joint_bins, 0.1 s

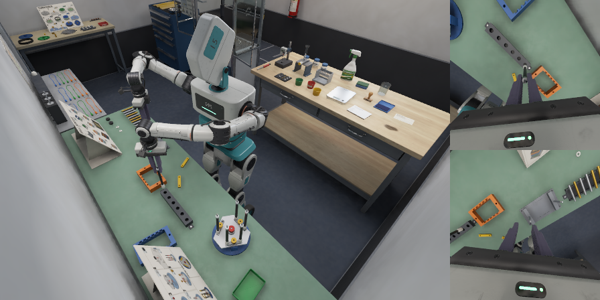R joints 139 65 -118 119 -65 96 101, 355 -295 1111, 0 0 -100, -77 -64 0, 37. L joints 109 5 -102 64 -69 90 -78, 524 9 1067, 0 0 -100, 71 -70 0, 13. Torso joints 399. Base. Camera 863 730 1935, -53 -46 -71, -65 76 0

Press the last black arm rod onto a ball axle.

128 128 128 128 128 128 128 73 129 132 128 133 128 128 129 0 128 128 128 128
